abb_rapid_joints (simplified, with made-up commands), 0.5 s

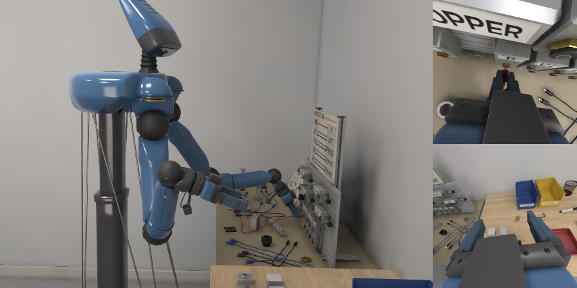R joints 72 9 139 70 -103 -33, 376 -468 403, 92 13 -37, 14 -99 0, 94. L joints 15 27 69 9 -65 -16, 701 346 93, 54 0 -84, 0 -100 0, 14. Torso joints 725. Base. Camera 309 -1707 785, -1 99 -17, 100 1 3
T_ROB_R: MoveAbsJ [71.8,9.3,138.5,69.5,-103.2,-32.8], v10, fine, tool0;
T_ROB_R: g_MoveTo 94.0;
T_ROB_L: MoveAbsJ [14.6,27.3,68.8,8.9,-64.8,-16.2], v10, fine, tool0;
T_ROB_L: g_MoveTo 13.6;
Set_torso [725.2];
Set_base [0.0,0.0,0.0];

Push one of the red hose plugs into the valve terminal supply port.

T_ROB_R: MoveAbsJ [71.6,9.3,138.5,69.3,-103.1,-32.8], v10, fine, tool0;
T_ROB_L: MoveAbsJ [14.6,27.5,68.4,8.9,-64.1,-16.2], v10, fine, tool0;
T_ROB_L: g_MoveTo 0.0;
Set_base [0.2,0.2,0.0];
